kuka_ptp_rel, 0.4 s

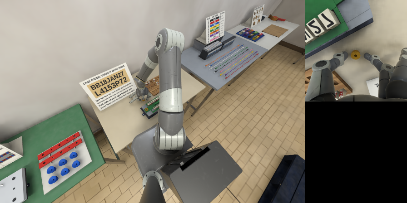R joints 32 48 26 115 -54 32 -46, 527 -75 23, 0 0 -100, 39 92 0, 46, tips 0 -36 176, 30 125 157, 0 34 178, -30 125 157. Torso joints 898. Base. Camera -1 122 872, 46 -26 -85, -50 -87 0

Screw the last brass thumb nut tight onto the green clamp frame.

GRIP(22.7)
SET_thumb({thumb_x 0.0, thumb_y 12.5, thumb_z -0.4})
SET_middle({middle_x 0.0, middle_y -11.2, middle_z -0.1})
